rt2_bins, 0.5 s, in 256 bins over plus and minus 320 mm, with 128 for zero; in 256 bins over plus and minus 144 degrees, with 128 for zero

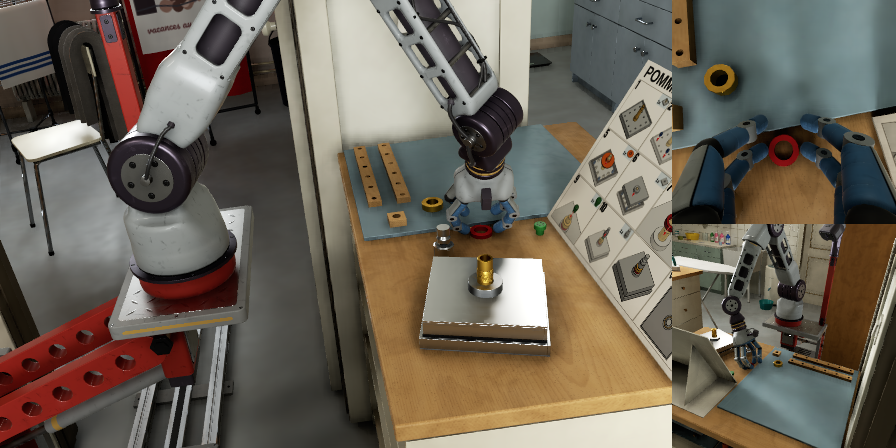R 789 41 24, 8 46 -88, 99 -17 1, 35, tips 19 -25 146, 18 26 146, -18 27 147, -18 -27 146. Base. Camera 519 -952 600, 2 87 -48, 99 -8 -11

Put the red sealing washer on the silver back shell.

0 128 128 128 128 128 128 214 128 131 128 128 126 128 128 128 128 128 128 128 128 128 128
